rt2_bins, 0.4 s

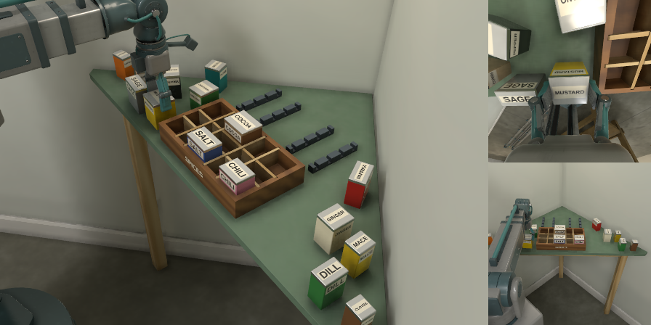R 449 369 71, 0 0 -100, 65 -76 0, 59. Camera 782 -543 711, -11 74 -66, 99 14 0

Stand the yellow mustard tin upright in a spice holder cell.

0 131 125 175 128 128 128 124
